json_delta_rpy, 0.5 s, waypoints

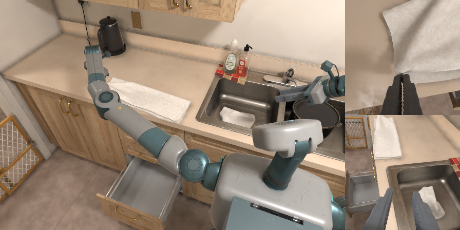R 446 16 1207, 26 72 -64, 94 -34 0, 36. L 472 942 977, 16 23 -96, -16 -95 -26, 4. Camera -374 130 1834, 65 28 -71, 38 -93 -2

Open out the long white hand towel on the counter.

{"right": {"position": {"x": -0.1, "y": 0.2, "z": 0.0}}, "left": {"position": {"x": -12.6, "y": 9.2, "z": -41.1}, "rotation": {"roll": 0.0, "pitch": 1.2, "yaw": -3.5}, "grip": 0.02}}
